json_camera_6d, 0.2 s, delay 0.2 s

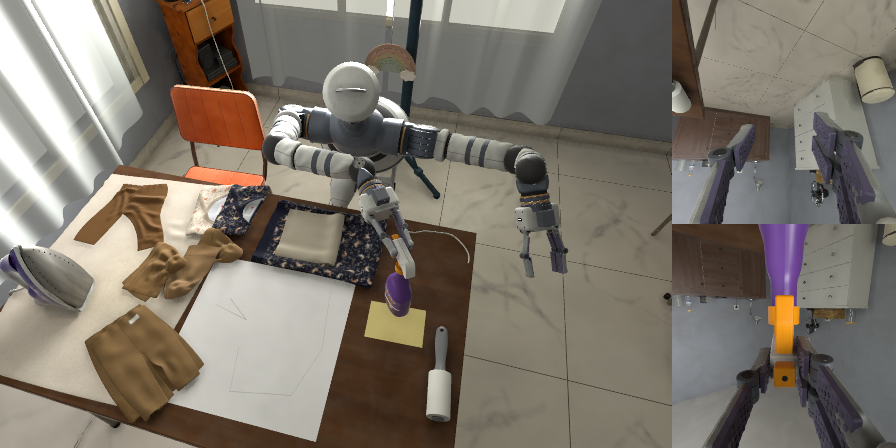R 141 49 971, 33 79 -51, 94 -28 19, 24. L 487 102 1023, 15 99 4, 99 -16 7, 60. Camera 1064, -3 -62 -78
{"right": {"position": [0.141, 0.049, 0.971], "rotation": [-0.005, 0.547, 0.837, 0.943, -0.275, 0.186], "gripper": 0.024}, "left": {"position": [0.487, 0.102, 1.023], "rotation": [-0.075, -0.025, 0.997, 0.985, -0.156, 0.070], "gripper": 0.060}}

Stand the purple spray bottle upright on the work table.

{"right": {"position": [0.215, 0.012, 1.004], "rotation": [-0.016, 0.553, 0.833, 0.897, -0.360, 0.257], "gripper": 0.000}, "left": {"position": [0.487, 0.102, 1.023], "rotation": [-0.075, -0.024, 0.997, 0.985, -0.155, 0.070], "gripper": 0.060}}
